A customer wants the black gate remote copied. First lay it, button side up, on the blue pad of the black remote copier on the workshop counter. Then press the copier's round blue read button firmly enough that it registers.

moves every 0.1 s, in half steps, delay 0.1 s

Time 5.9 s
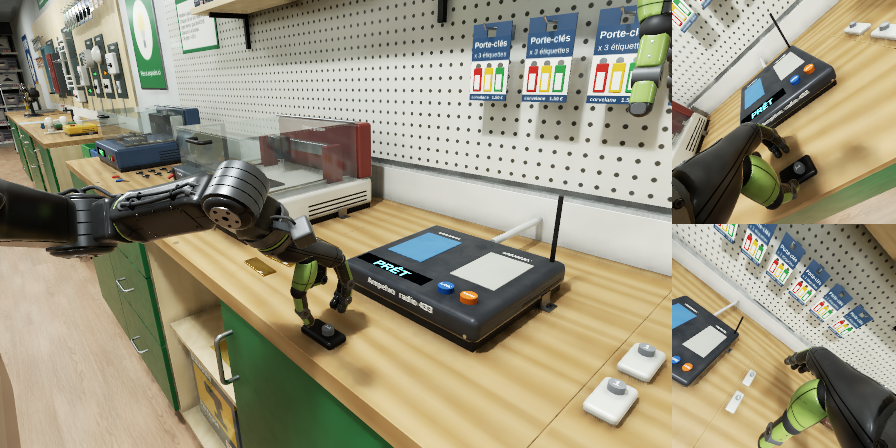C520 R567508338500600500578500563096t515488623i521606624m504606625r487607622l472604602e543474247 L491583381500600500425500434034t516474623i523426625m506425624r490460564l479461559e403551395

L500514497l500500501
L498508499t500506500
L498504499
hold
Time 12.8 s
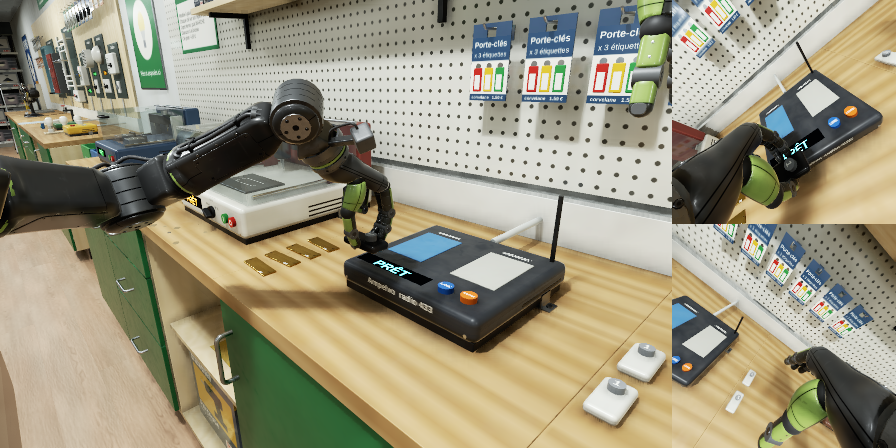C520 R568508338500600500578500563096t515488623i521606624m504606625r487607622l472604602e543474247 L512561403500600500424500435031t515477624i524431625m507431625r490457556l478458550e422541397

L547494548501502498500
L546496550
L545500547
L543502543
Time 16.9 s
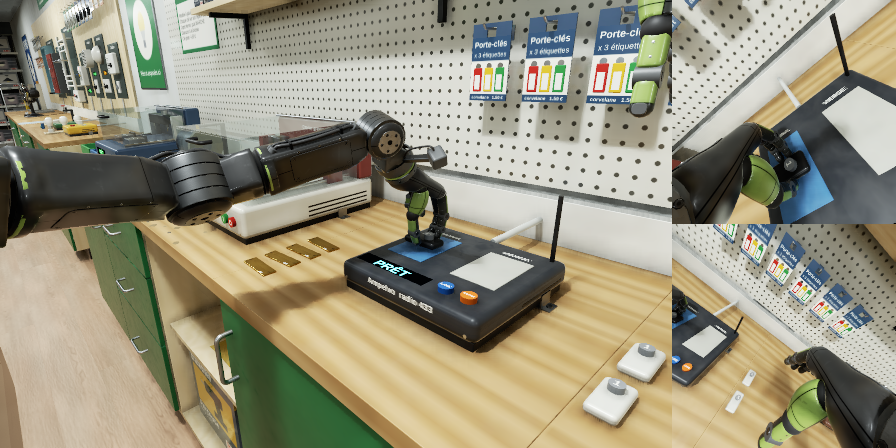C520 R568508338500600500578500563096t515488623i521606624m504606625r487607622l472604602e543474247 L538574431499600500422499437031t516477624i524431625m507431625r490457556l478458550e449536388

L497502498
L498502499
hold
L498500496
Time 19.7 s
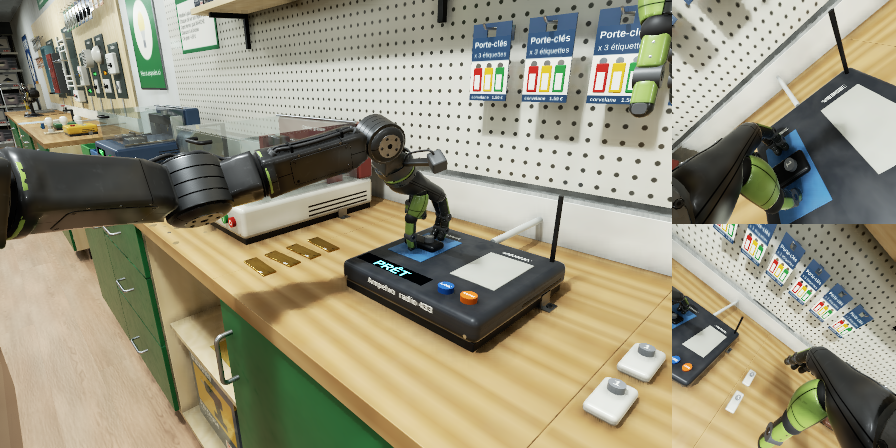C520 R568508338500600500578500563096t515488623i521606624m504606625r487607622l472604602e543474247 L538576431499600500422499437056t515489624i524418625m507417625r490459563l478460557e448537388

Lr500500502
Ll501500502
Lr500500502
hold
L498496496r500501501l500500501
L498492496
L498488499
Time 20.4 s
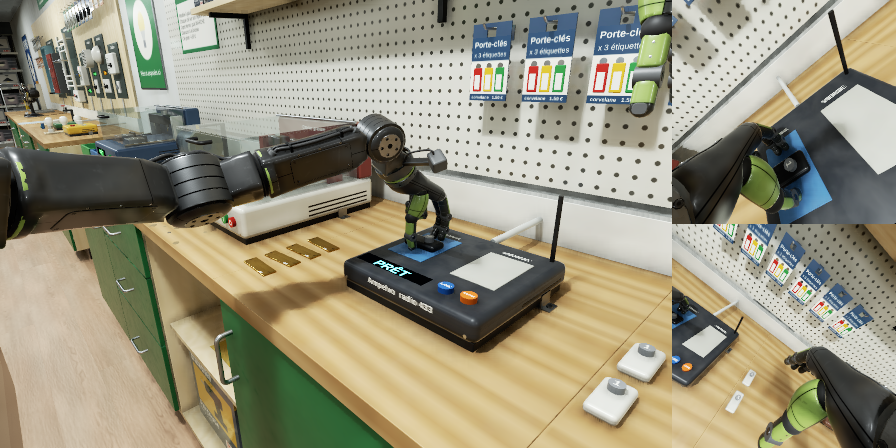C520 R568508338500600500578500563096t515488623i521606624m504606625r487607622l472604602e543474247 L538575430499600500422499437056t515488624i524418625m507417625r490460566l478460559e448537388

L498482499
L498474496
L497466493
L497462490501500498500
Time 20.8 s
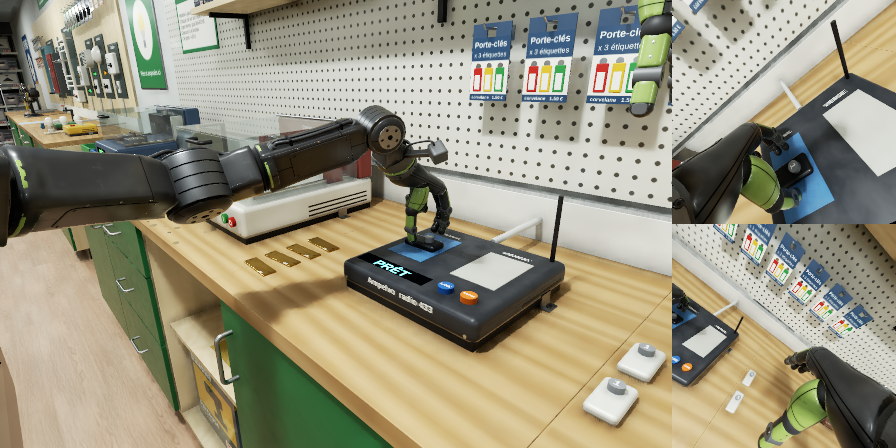C520 R568508338500600500578500563096t515488623i521606624m504606625r487607622l472604602e543474247 L538570430499600500422499437056t515488624i524418625m507417625r490460566l478460559e448535389

L498458486502500497500
L497456476503500495500
L496460465505500493500
L495468455506502495500
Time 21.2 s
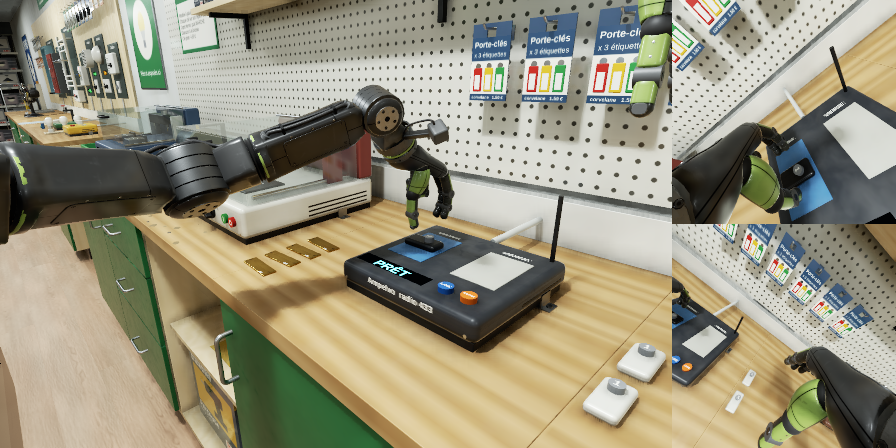C520 R568508338500600500578500563096t515488623i521606624m504606625r487607622l472604602e543474247 L538562425503600502422504437056t515488624i524418625m507417625r490460566l478460559e446534391

L495474448506500495500
L496482440505500493500
L495488438505500493500
L495494438506500492500
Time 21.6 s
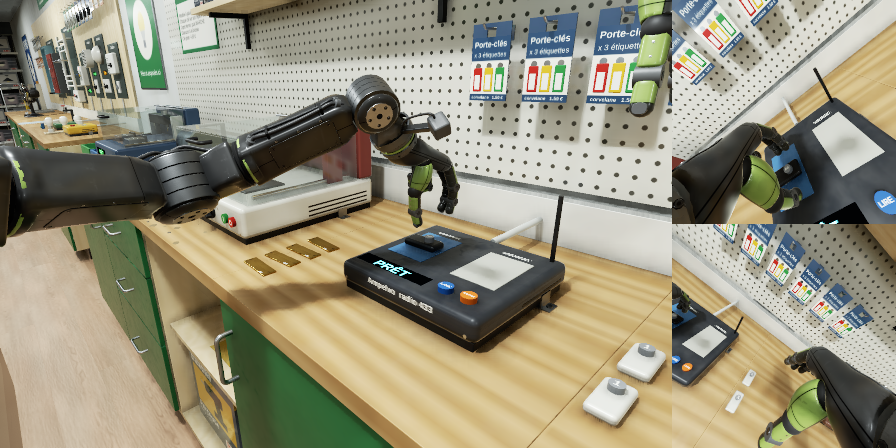C520 R568508338500600500578500563096t515488623i521606624m504606625r487607622l472604602e543474247 L538558414508599507423511437056t515488624i524418625m507417625r490460566l478460559e442537392

L496500436506502492500
L497504439505502493500e493512500
L497506442505500493500e497512498
L497510446505500493500
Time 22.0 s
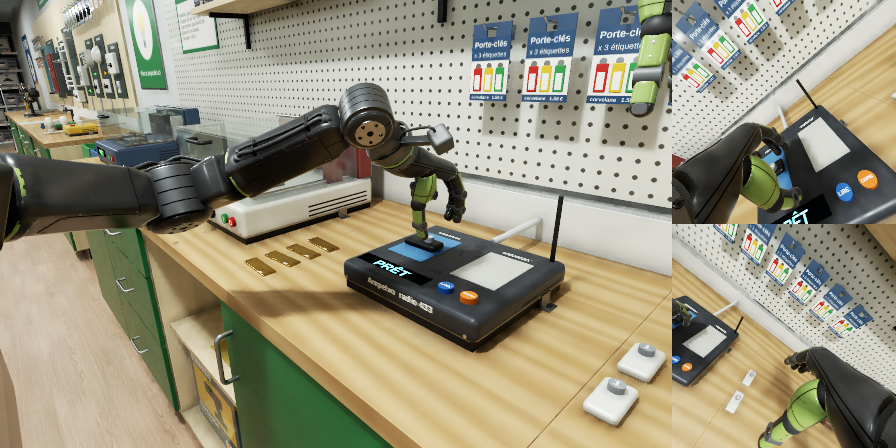C520 R568508338500600500578500563096t515488623i521606624m504606625r487607622l472604602e543474247 L537559401514598512423518438056t515488624i524418625m507417625r490460566l478460559e439541392

L496516450503500495500
L496516458505500496500
L498516464505500496500
L499516470503500495500
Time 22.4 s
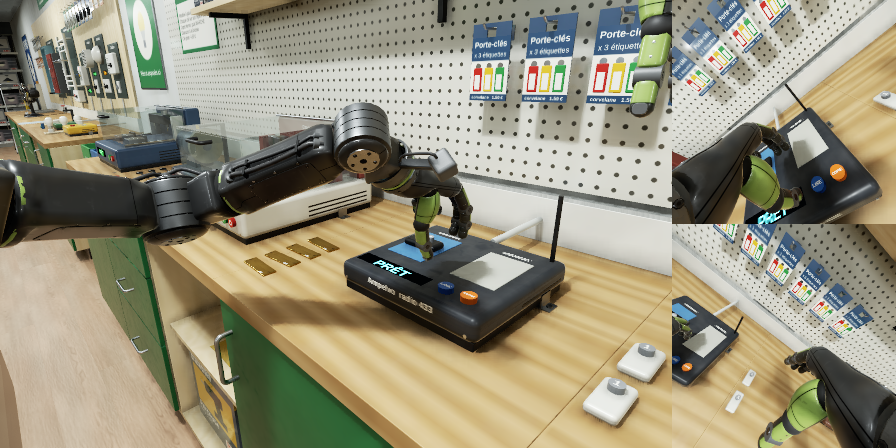C520 R568508338500600500578500563096t515488623i521606624m504606625r487607622l472604602e543474247 L537562392518597515424523439056t515488624i524418625m507417625r490460566l478460559e439545390

L497516476
L497512483501500498500
L497506490501500498500
L498504496
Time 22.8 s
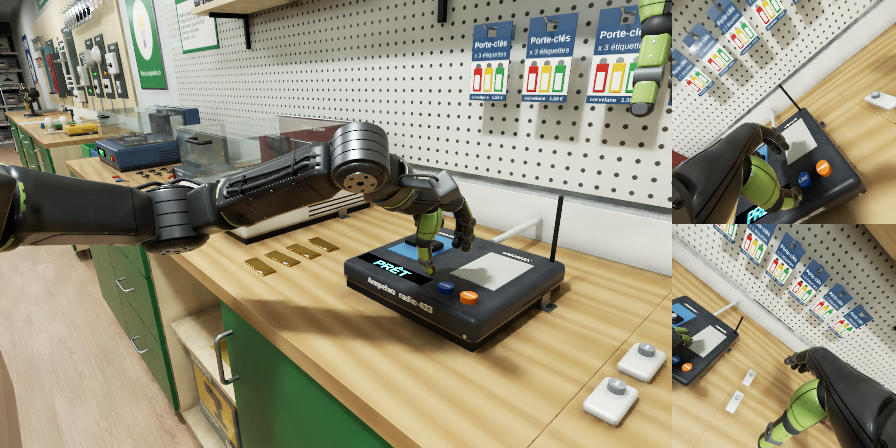C520 R568508338500600500578500563096t515488623i521606624m504606625r487607622l472604602e543474247 L537565388520597516425525439056t515488624i524418625m507417625r490460566l478460559e439548389

hold
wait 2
Lt503499500i500497500
Lt528484499i500488499m500491501r500500502l501501501
Lt550461488i502460489m499468500r499493531l500501514
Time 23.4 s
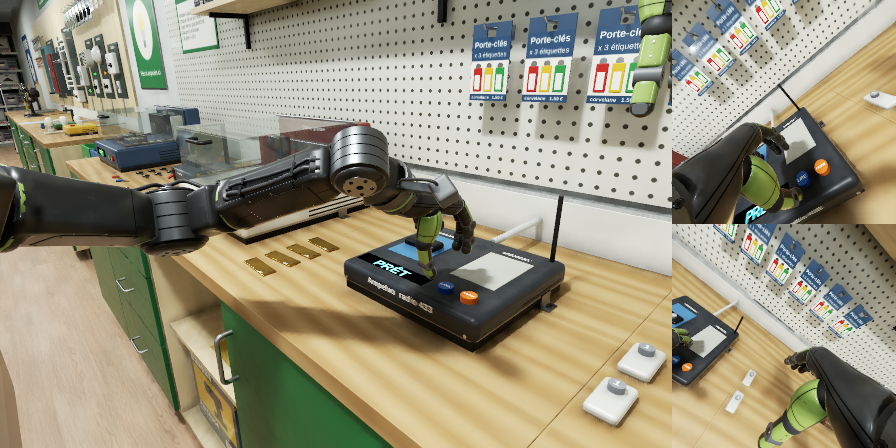C520 R568508338500600500578500563096t515488623i521606624m504606625r487607622l472604602e543474247 L537566388520597516425526439056t517488625i524416625m507417625r490460566l478460559e439548389

Lt552439470i502449478m499447490r495454554l493482539
Lt524429456i502459479m498443478r492409538l484442540
Lt494441459i501479485m498460478r494405505l481418512
Lt484464474i500491491m499483488l485436491
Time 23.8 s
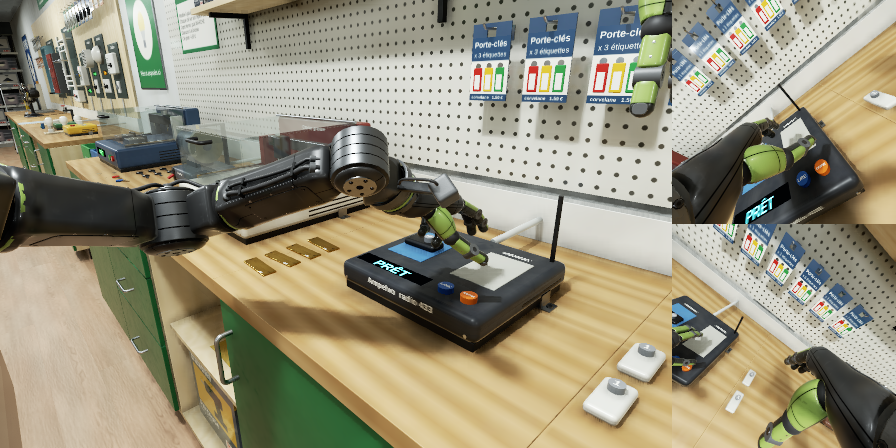C520 R568508338500600500578500563096t515488623i521606624m504606625r487607622l472604602e543474247 L537566388520597516425525439044t574421591i526365605m505359613r484398621l468429604e439548389

Lt493489492i499496496m499498498r500480486l495476489
Lt498505504i494516513m499522515r500498498l499497497
Lt494521513i491551528m499569517r502540517l501515508
Lt482534513i491580525m501599485r505585502l510554508
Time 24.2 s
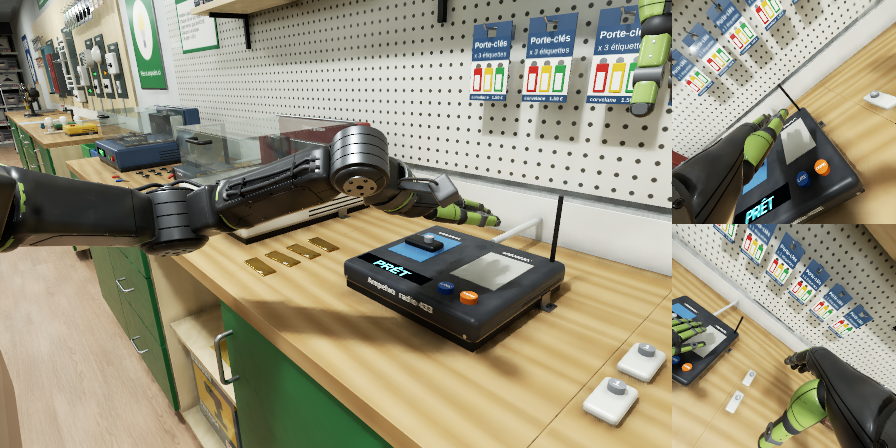C520 R568508338500600500578500563096t515488623i521606624m504606625r487607622l472604602e543474247 L537566388520597516425526439023t561402579i523368608m504361614r483362604l459385592e439548389

Lt470543503i497572511m503582457r507592468l517574481
Lt470538494i500543499r505558449l515560464
Lt478525495r503519460l511526464
Lt490511495i500507498m500502493l504503480
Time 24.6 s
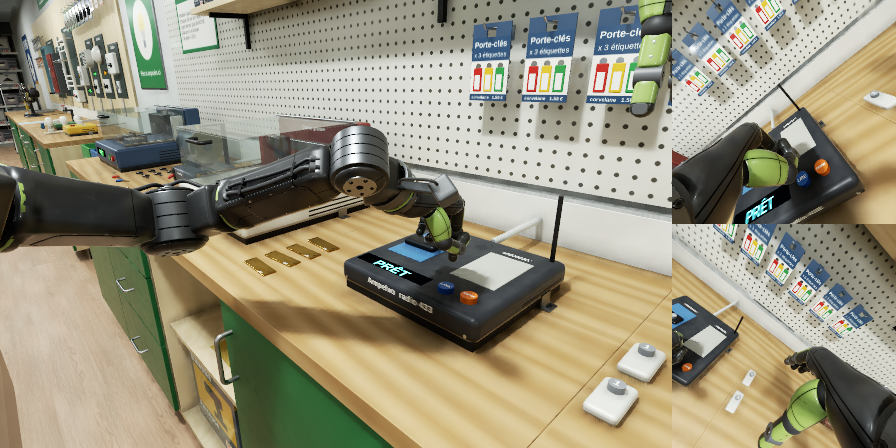C520 R568508338500600500578500563096t515488623i521606624m504606625r487607622l472604602e543474247 L537566388520597516425526439000t530447585i517448626m506456580r490459576l476461573e439548389

Lt494503496i500503499m500501495r500501494
Lt498501497
L497500498i500501500m500500498l500500498
L497504498t499501498l500500499
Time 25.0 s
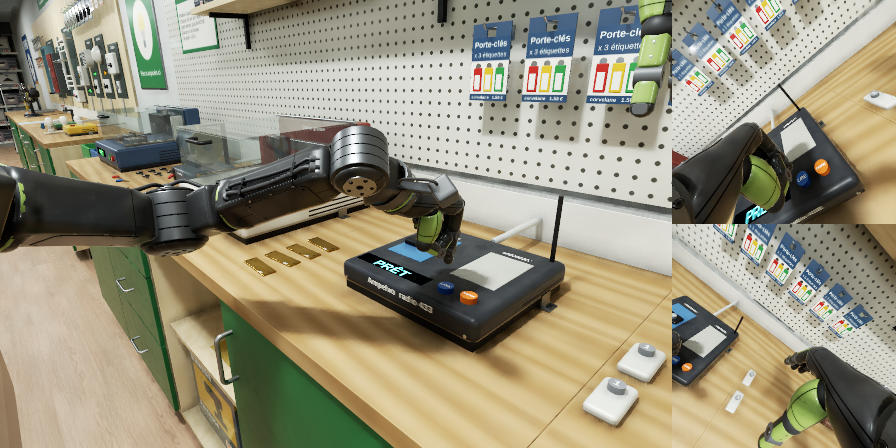C520 R568508338500600500578500563096t515488623i521606624m504606625r487607622l472604602e543474247 L537566388520597516425526439000t522456582i517452625m506457574r490460566l478461560e439548389

L498506499t499500498
L498508499501500498500t499500499
L498510499
L497510498
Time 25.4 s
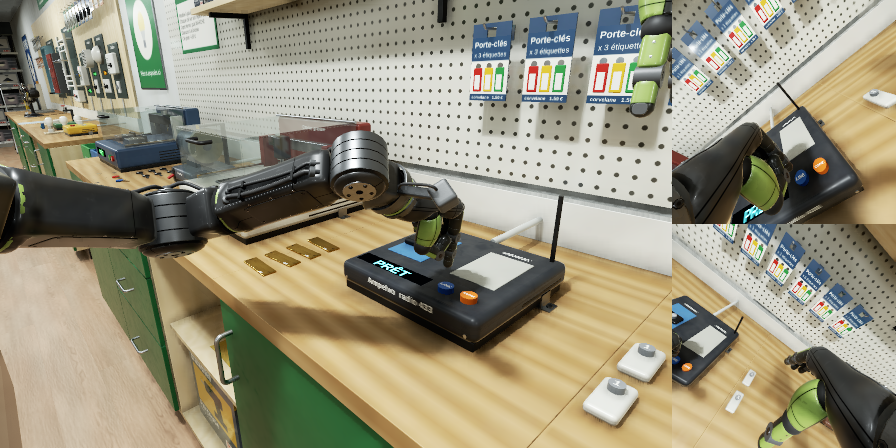C520 R568508338500600500578500563096t515488623i521606624m504606625r487607622l472604602e543474247 L537568388520597516425526440000t521456580i517452625m506457574r490460566l478461560e438550389

L496510499
L497510500
L497508500
L498508499
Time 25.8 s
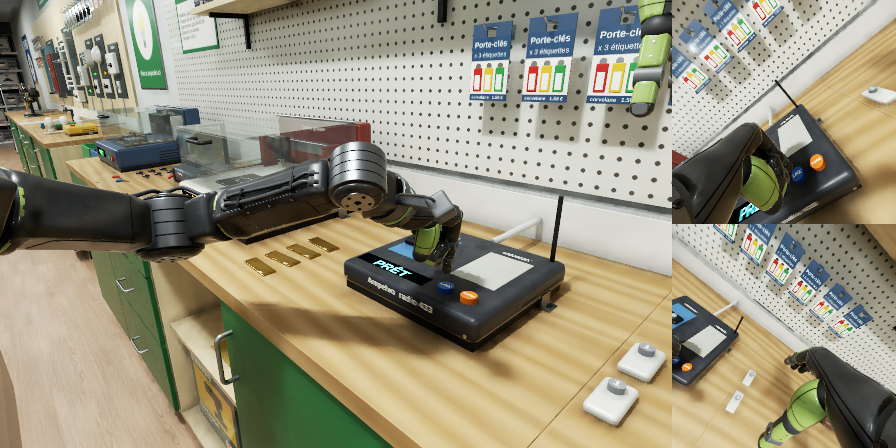C520 R568508338500600500578500563096t515488623i521606624m504606625r487607622l472604602e543474247 L537570388520597517425526440000t521456580i517452625m506457574r490460566l478461560e437551389

L498508499
L498508499
hold
L496502499
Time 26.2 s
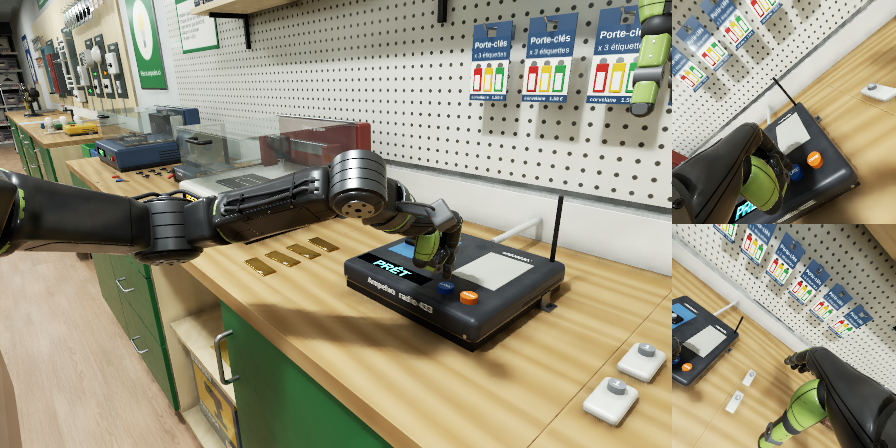C520 R568508338500600500578500563096t515488623i521606624m504606625r487607622l472604602e543474247 L537573388520597517425526440000t521456580i517452625m506457574r490460566l478461560e437552388

hold
L498498499
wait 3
L498498499
L498500499
hold
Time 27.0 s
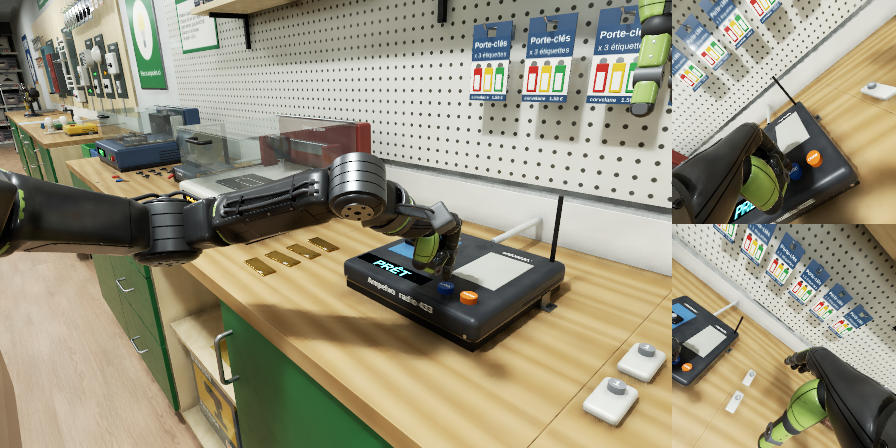C520 R568508338500600500578500563096t515488623i521606624m504606625r487607622l472604602e543474247 L537573388520596517425526440000t521456580i517452625m506457574r490460566l478461560e437552388

L498502499
hold
L498502499
hold
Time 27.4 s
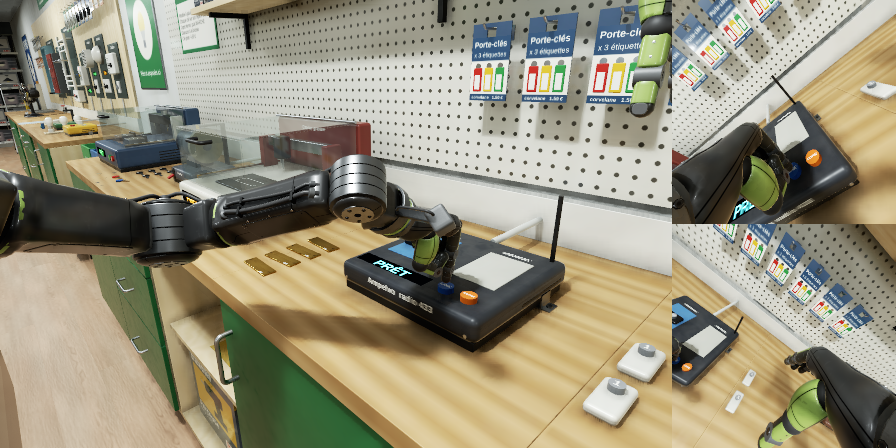C520 R568508338500600500578500563096t515488623i521606624m504606625r487607622l472604602e543474247 L537574388520596517425526440000t521456580i517452625m506457574r490460566l478461560e436552388

L498502499
hold
L498500499
L500500500
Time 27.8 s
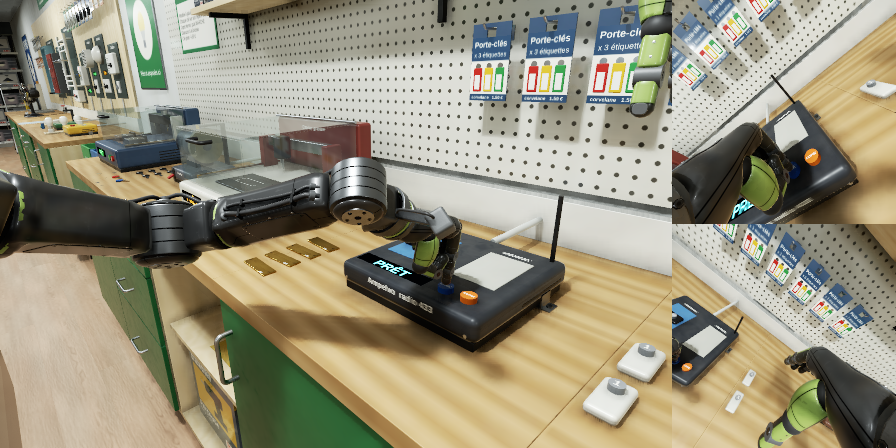C520 R568508338500600500578500563096t515488623i521606624m504606625r487607622l472604602e543474247 L537574388520597517425526440000t521456580i517452625m506457574r490460566l478461560e436553388

L500502500
L498502499
L498502499
Li500501500
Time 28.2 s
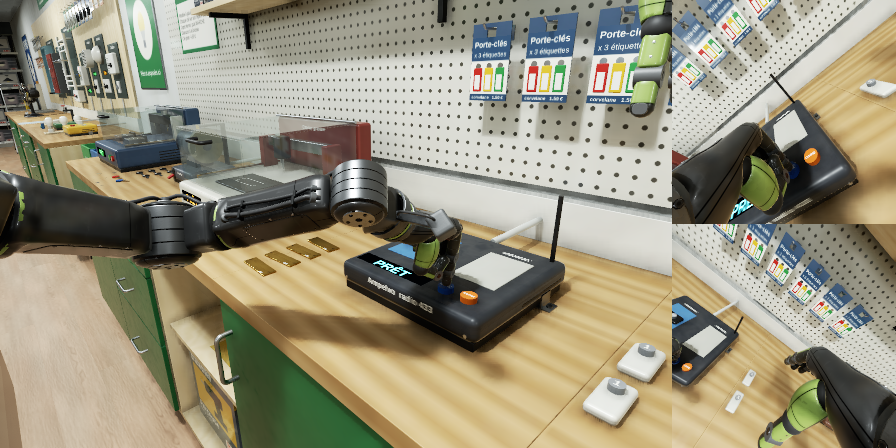C520 R568508338500600500578500563096t515488623i521606624m504606625r487607622l472604602e543474247 L537575388520596517425526440000t521456580i517452625m506457574r490460566l478461560e436553388

L498502499
L498502499
L498502499
L498502499
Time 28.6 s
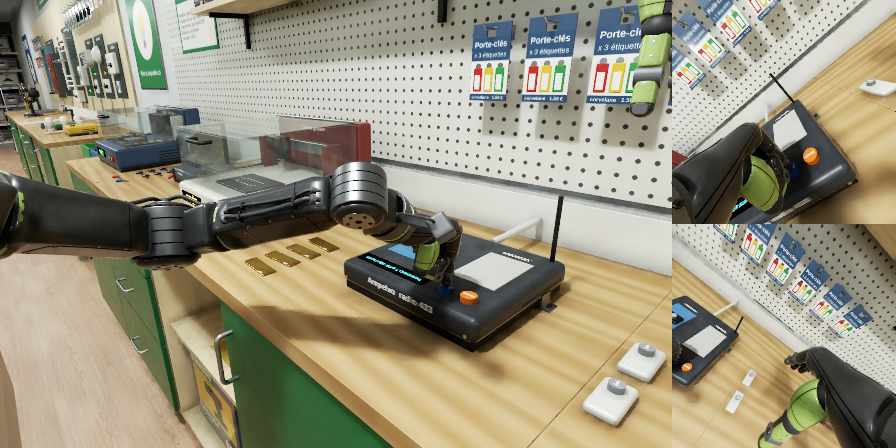C520 R568508338500600500578500563096t515488623i521606624m504606625r487607622l472604602e543474247 L537576388520596517425526440000t521456580i517453624m506457574r490460566l478461560e436553388

L498504499
hold
L498504499
Li500499500
L497506498
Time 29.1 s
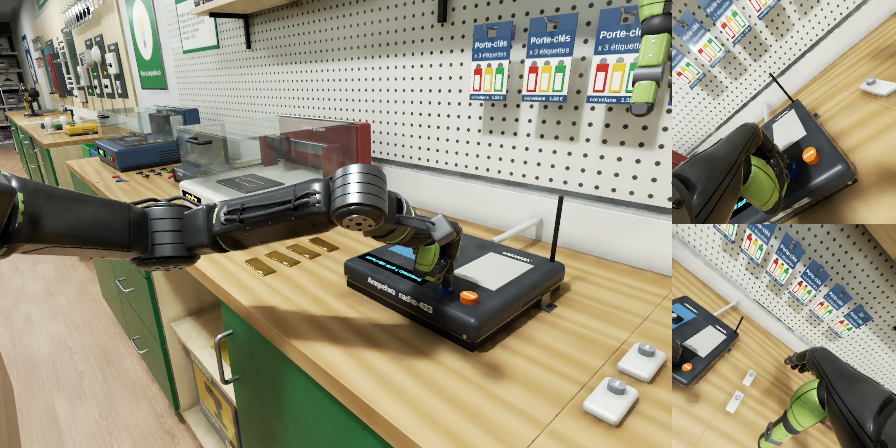C520 R567508338500600500578500563096t515488623i521606624m504606625r487607622l472604602e543474247 L537576389521596517425527440000t521456580i517453624m506457574r490460566l478461560e436554388

L497508498
Li500498501
L498510499
L498512499i499497501
L498498499500500500500i499498501
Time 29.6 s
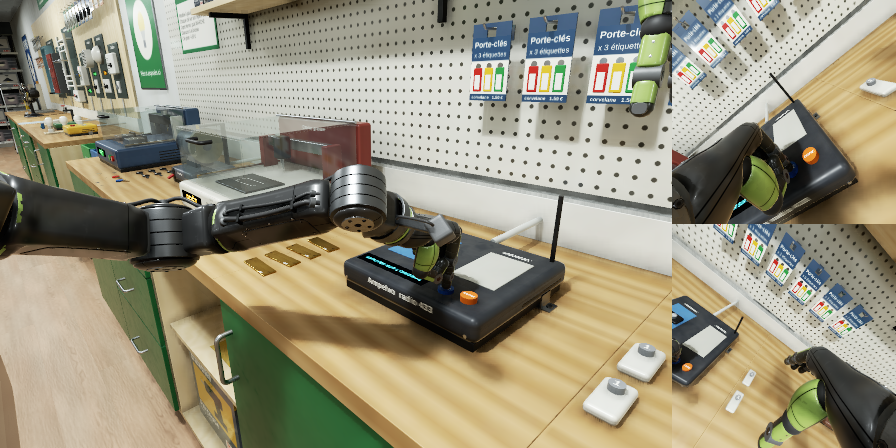C520 R567508338500600500578500563096t515488623i521606624m504606625r487607622l472604602e543474247 L537576389521596517425527440000t521456580i518453624m506457574r490460566l478461560e436554388

L498498499499500502500
hold
Li500499500
Li499500500
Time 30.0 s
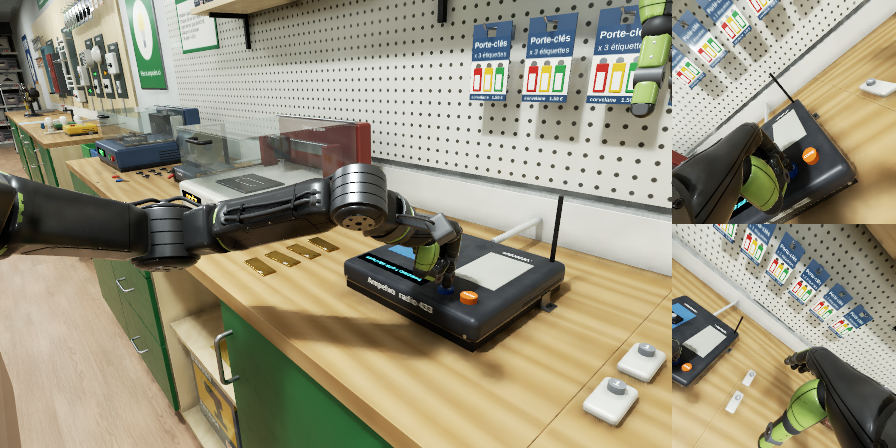C520 R568509338500600500578500563096t515488623i521606624m504606625r487607622l472604602e543474247 L537576389521596516425526440000t521456580i517452624m506457574r490460566l478461560e436554388

Li500501500
Li500499500
L498496499
L498488499
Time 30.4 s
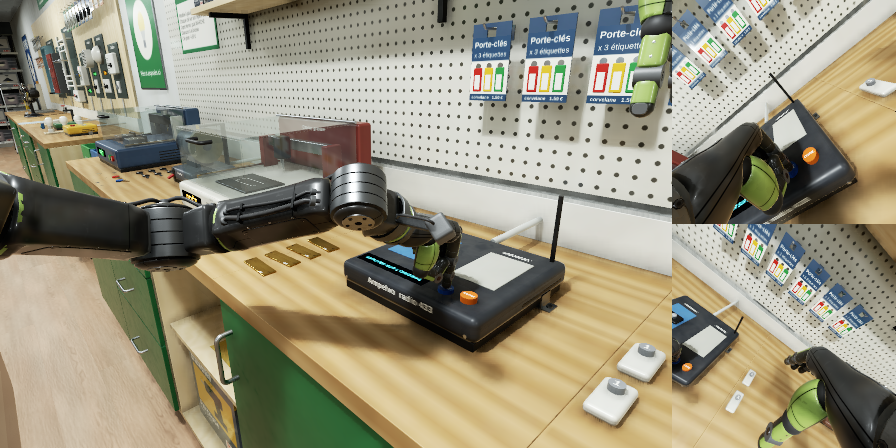C520 R568508338500600500578500563096t515488623i521606624m504606625r487607622l472604602e543474247 L537576388521596516425526440000t521456580i517453624m506457574r490460566l478461560e436554388

L496476499i499497501
L494464498
L490452500i500498501
L487444501i500501500
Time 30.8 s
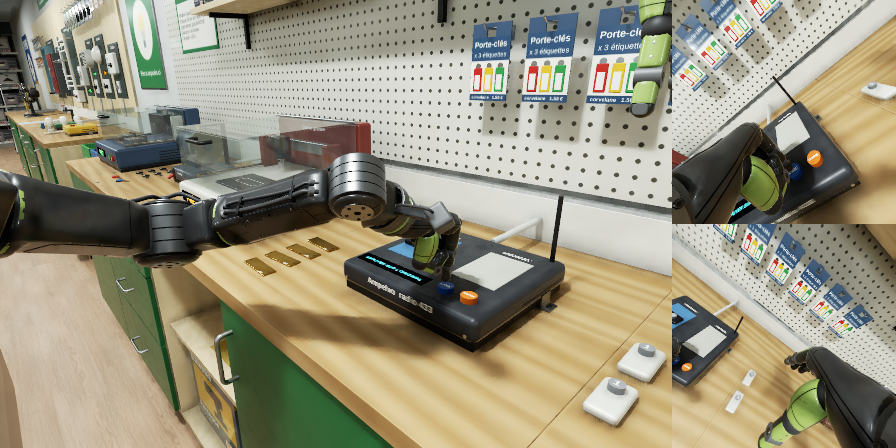C520 R568508338500600500578500563096t515488623i521606624m504606625r487607622l472604602e543474247 L536571388521596516425526440000t521456580i517451625m506457574r490460566l478461560e437551389

L480438503
L474432506
L467430506499498502500
L460428504e489462519
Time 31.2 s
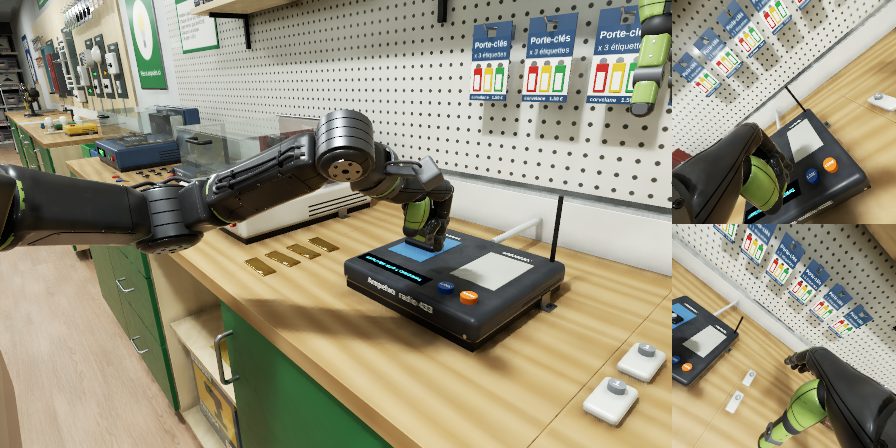C520 R568508338500600500578500563096t515488623i521606624m504606625r487607622l472604602e543474247 L532557390521596516425526439000t521456580i517453624m506457574r490460566l478461560e436545392

L455428505
L449432506
L449438506
L448442507
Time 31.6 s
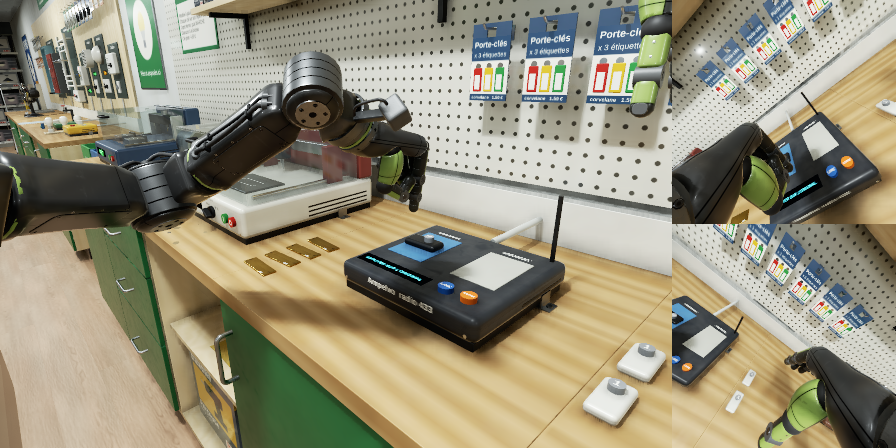C520 R568508338500600500578500563096t515488623i521606624m504606625r487607622l472604602e543474247 L522543391520597516425526439000t521456580i517453624m506457574r490460566l478461560e431538396

L451450507
L457456506
L463464503
L469470502
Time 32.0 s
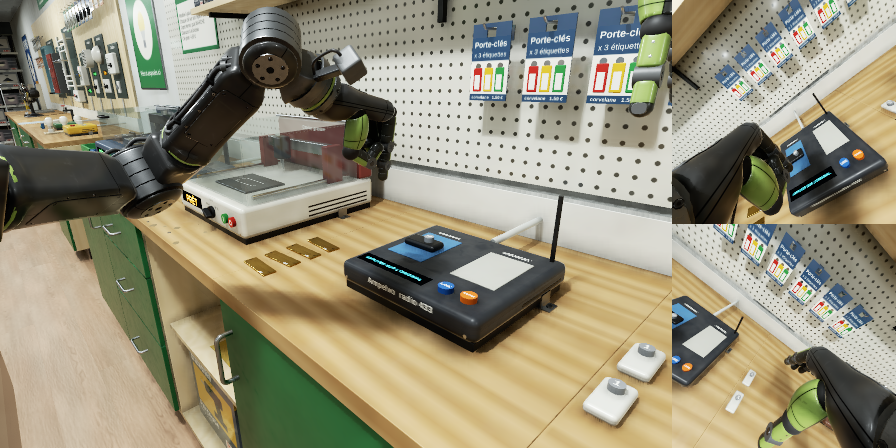C520 R568508338500600500578500563096t515488623i521606624m504606625r487607622l472604602e543474247 L512533393520597516425526439000t521456580i517453624m506457574r490460566l478461560e426534398

L477480501
L487486501
L494492498
hold
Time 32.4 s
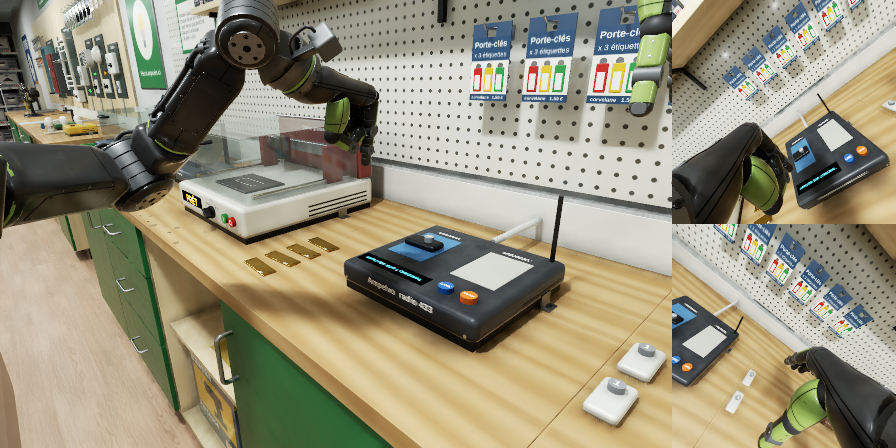C520 R567508338500600500578500563096t515488623i521606624m504606625r487607622l472604602e543474247 L508529393520597516425526439000t521456580i517453624m506457574r490460566l478461560e424533399

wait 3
L498498499t500500501i500496501
Lt500500512i499483504m500499509r500501504l500500501
Lt497514535i497464504m498488532r500499523l501503512
Lt495542543i501451502m498459548r498475549l499492536
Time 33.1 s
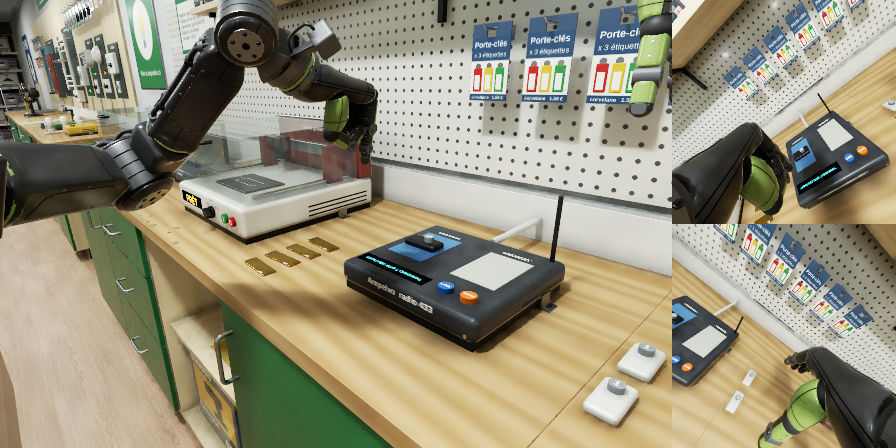C520 R567508338500600500578500563096t515488623i521606624m504606625r487607622l472604602e543474247 L508529393520597516425526439000t521456587i517447626m506457579r490461568l478461560e424533399

Lt495552531i503456497m498446540r498448552l495461547
Lt497544510i505470495m500450520r497436532l493438532
Lm500471503r500458509l495443508
Lt499508498m500487500r500478498l500473496
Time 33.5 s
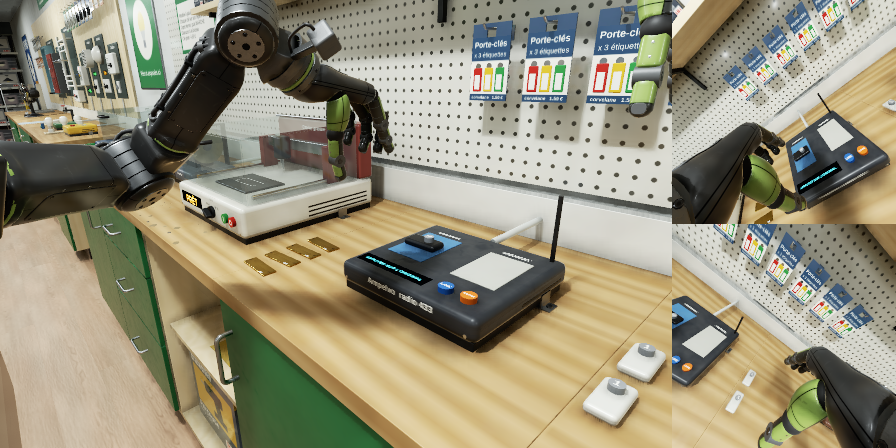C520 R568508338500600500578500563096t515488623i521606624m504606625r487607622l472604602e543474247 L508529394520597516425526439091t516507624i520401626m504402626r487407624l473417609e424533399

Li501494498r500492498l501490496
Lm500498500r500495499l500495498
Lt500501500
Ll499497498
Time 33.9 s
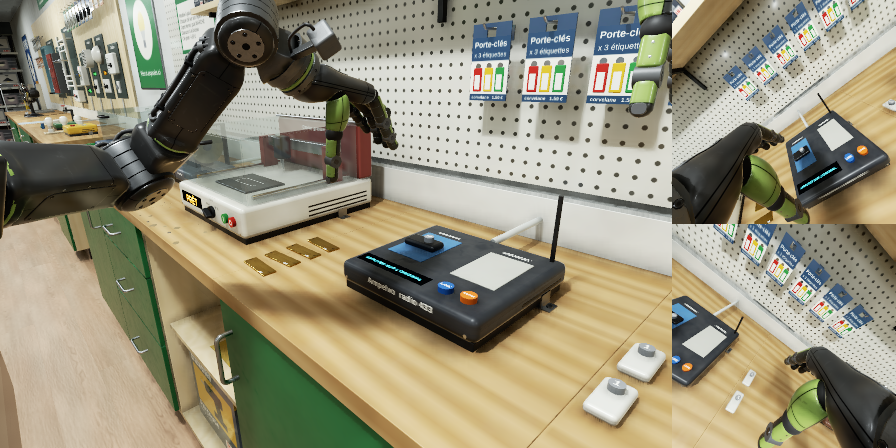C520 R568508338500600500578500563096t515488623i521606624m504606625r487607622l472604602e543474247 L508529394520597516425526439096t515512623i521397625m504394626r487393622l472398603e424533399

Ll500498499
hold
hold
hold
hold
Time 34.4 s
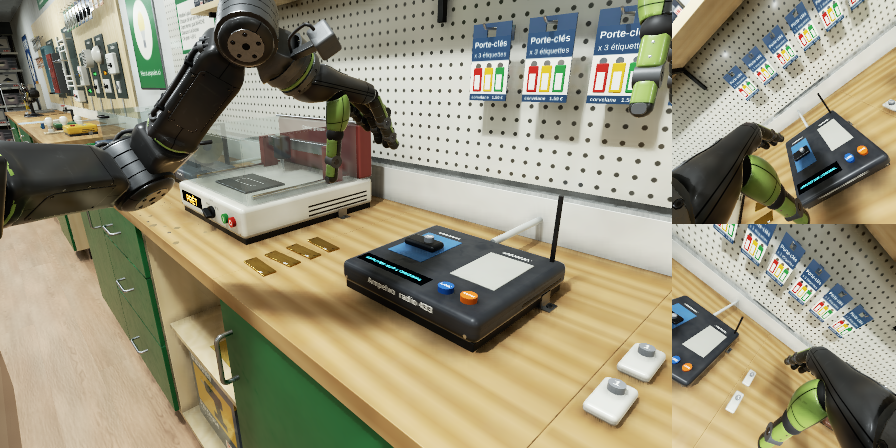C520 R568508338500600500578500563096t515488623i521606624m504606625r487607622l472604602e543474247 L508529394520597516425526439096t515513623i521397625m504394626r487393622l472396602e424533399

hold
hold
hold
hold
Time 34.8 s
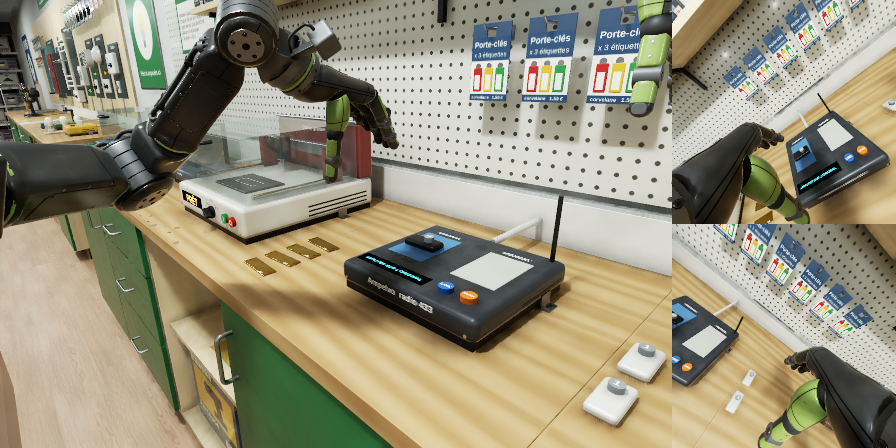C520 R568508338500600500578500563096t515488623i521606624m504606625r487607622l472604602e543474247 L508529394520597516425526439096t515513623i521397625m504394626r487393622l472396602e424533399

hold
hold
hold
hold
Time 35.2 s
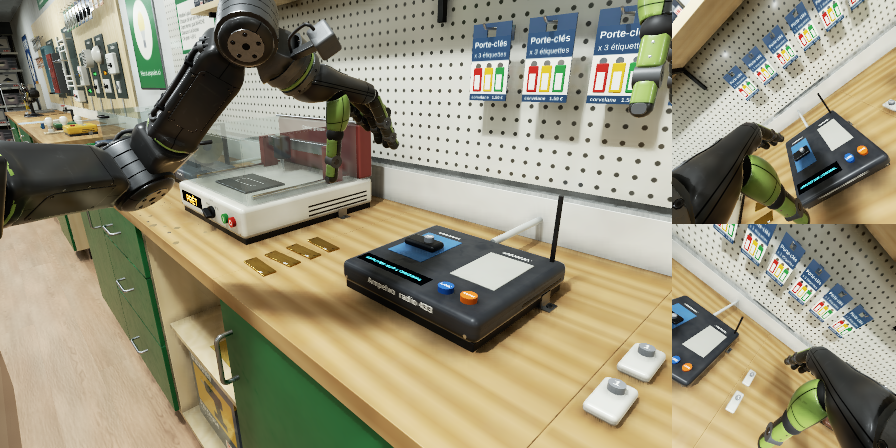C520 R568508338500600500578500563096t515488623i521606624m504606625r487607622l472604602e543474247 L508529394520597516425526439096t515513623i521397625m504394626r487393622l472396602e424533399

done
